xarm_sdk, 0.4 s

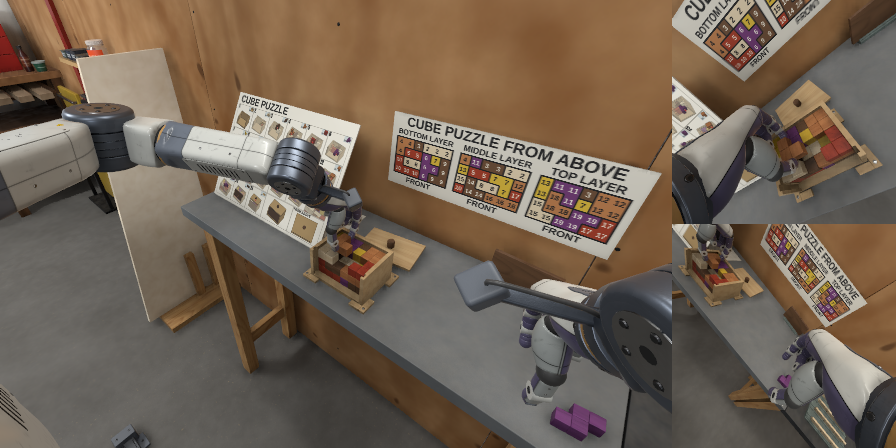R 480 -249 192, 0 0 -100, 94 34 0, 33, tips 15 14 124, 15 79 125, 7 44 74, -10 40 66, -21 39 59. L 617 113 89, 0 0 -100, -100 0 0, 21, tips 15 -22 125, 15 -72 125, 7 -44 65, -10 -42 58, -21 -41 53. Camera 198 -224 516, 62 53 -59, 65 -76 0
right.set_servo_cartesian([480.0, -249.1, 192.4, 179.9, 0.3, 110.0])
right.set_gripper_position(289)
right.move_thumb(15.1, 13.9, 124.4)
right.move_index(14.7, 79.4, 125.4)
right.move_middle(6.6, 43.7, 73.8)
right.move_ring(-9.6, 40.4, 66.1)
right.move_little(-21.2, 39.1, 59.5)
left.set_servo_cartesian([616.6, 112.7, 88.9, 179.9, -0.2, -90.0])
left.set_gripper_position(190)
left.move_thumb(15.2, -21.6, 124.6)
left.move_index(15.2, -72.3, 125.4)
left.move_middle(6.6, -43.7, 65.3)
left.move_ring(-9.6, -42.2, 58.0)
left.move_little(-21.2, -41.3, 52.7)

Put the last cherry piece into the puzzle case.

right.set_servo_cartesian([480.4, -249.0, 192.4, 179.9, 0.3, 110.0])
right.set_gripper_position(287)
right.move_thumb(15.2, 13.3, 124.5)
right.move_index(14.8, 79.6, 125.4)
right.move_middle(6.6, 43.7, 73.9)
right.move_ring(-9.7, 40.6, 66.5)
right.move_little(-21.0, 39.1, 59.4)
left.set_servo_cartesian([616.5, 113.5, 83.3, 179.8, -0.2, -90.0])
left.set_gripper_position(60)
left.move_thumb(15.2, -28.5, 123.5)
left.move_index(15.7, -66.4, 124.7)
left.move_middle(6.5, -43.8, 65.3)
left.move_ring(-9.7, -42.4, 57.9)
left.move_little(-21.0, -41.3, 52.7)
